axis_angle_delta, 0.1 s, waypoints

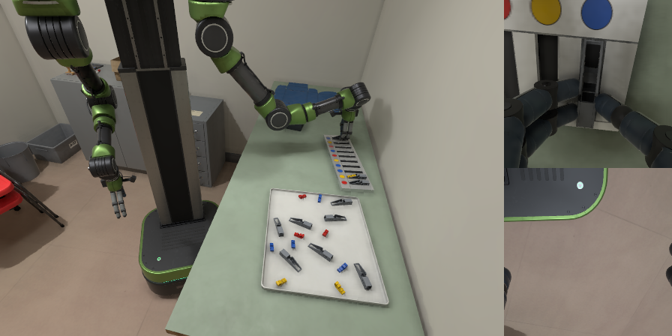R 116 -214 652, 15 3 -99, 98 9 15, 126, tips 0 -75 146, 12 74 147, -12 74 147. L 88 814 855, 7 1 -100, -95 30 -6, 10, tips 0 14 145, 12 -14 147, -12 -14 147. Base. Camera 1002 104 1476, -76 22 -62, 25 97 3

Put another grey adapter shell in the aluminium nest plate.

right position: 0.0 0.0 0.0; rotation: 0.44 -0.89 -0.07 0.4; thumb: 0.0 0.0 0.0; index: 0.0 0.0 0.0; middle: 0.0 0.0 0.0
left position: 0.0 0.0 -0.1; rotation: -0.17 -0.98 -0.05 0.1; gripper: 1.5; thumb: 0.0 0.3 0.0; index: 0.0 -0.3 0.0; middle: 0.0 -0.3 0.0
base: 0.0 0.0 0.0
